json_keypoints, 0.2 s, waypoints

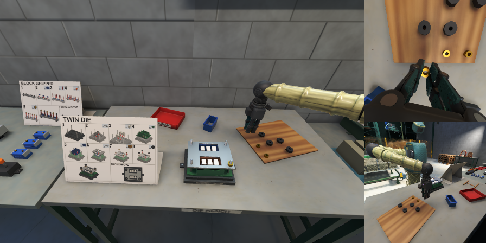R 793 -385 94, -1 0 -100, -100 4 1, 17. Base. Camera 137 -2 659, 79 -1 -62, -1 -100 0
{"arm": {"points": [794.3, -385.6, 214.3, 811.8, -386.1, 94.1, 774.9, -384.5, 94.4]}, "base": [0.0, 0.0, 0.000]}

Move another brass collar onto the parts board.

{"arm": {"points": [802.5, -410.8, 179.4, 818.0, -411.7, 59.4, 786.8, -410.3, 59.4]}}
